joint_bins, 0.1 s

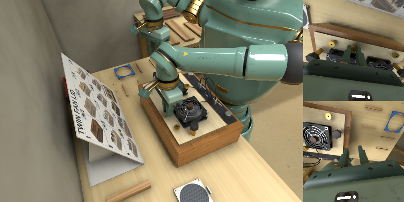R joints 149 50 -119 129 149 -97 95, 371 -207 204, 0 0 -100, 5 -100 0, 28. L joints 121 7 -107 80 142 -96 78, 515 -2 140, 0 0 -100, -33 -94 0, 17. Torso joints 270. Base. Camera 843 323 660, -44 -55 -71, -74 67 -6

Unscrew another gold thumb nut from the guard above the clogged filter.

128 128 128 128 128 128 128 66 127 128 128 129 127 129 128 0 128 128 128 128
